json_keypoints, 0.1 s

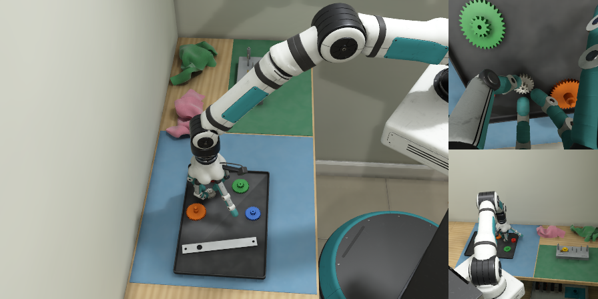R 529 442 30, 0 0 -100, 53 85 0, 21, tips 0 -18 146, 110 -36 132, 11 15 146, -11 15 146, -111 -36 130. Camera -72 1106 1307, 40 -49 -78, -80 -60 -3
{"arm": {"points": [529.3, 442.7, 149.7, 518.5, 424.8, 29.8, 540.4, 459.5, 29.6], "thumb": [0.0, -17.7, 146.0], "index": [109.7, -35.7, 132.1], "middle": [11.1, 15.2, 146.5], "ring": [-11.3, 15.5, 145.9], "little": [-111.5, -36.4, 130.4]}}

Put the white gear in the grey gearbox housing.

{"arm": {"points": [529.2, 442.7, 148.1, 518.4, 424.8, 28.1, 540.4, 459.5, 28.0], "thumb": [0.0, -18.9, 147.1], "index": [113.1, -36.6, 129.2], "middle": [11.0, 15.1, 147.2], "ring": [-11.3, 15.3, 146.9], "little": [-113.5, -36.4, 128.5]}}
